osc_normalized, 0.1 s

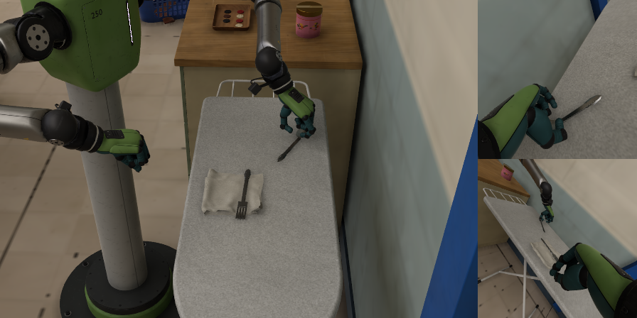R 411 -273 1041, 14 22 -97, 55 80 25, 0, tips 9 46 122, 22 47 124, 6 44 68, -10 41 61, -22 40 55. L 583 184 910, 0 0 -100, -100 1 0, 12, tips 18 -28 106, 18 -67 108, 6 -43 74, -10 -40 66, -21 -39 59. Camera 1206 -1059 1924, -43 65 -62, 84 54 -1

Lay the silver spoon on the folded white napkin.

[0.000, 0.000, 0.000, 0.000, 0.000, 0.000, 1.00, -0.003, 0.006, -0.005, 0.000, 0.000, 0.000, 0.000, 0.000, 0.000, 0.000, 0.000, 0.000, 0.000, 0.000, 0.000, 0.000, 0.000, -0.019, 0.000, 0.000, 0.000, 0.74, 0.000, 0.000, 0.000, 0.000, 0.000, 0.000, 0.000, 0.000, 0.000, 0.000, 0.000, 0.000, 0.000, 0.000, 0.000]
